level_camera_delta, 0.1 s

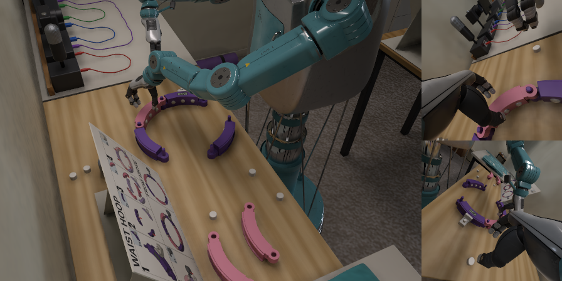R -192 770 1215, 0 100 1, 10 1 -100, 53, tips 15 13 125, 21 80 125, 4 81 126. L -218 831 1017, 5 100 -3, 92 -5 -39, 47, tips 15 -15 124, 21 -78 125, 4 -78 125. Base. Camera 897, 0 70 71, 100 0 0

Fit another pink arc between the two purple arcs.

R500500500500500500499t500500500i500500500m500500500 L518469475500495500500t500500500i501501500m500500500 B500500500
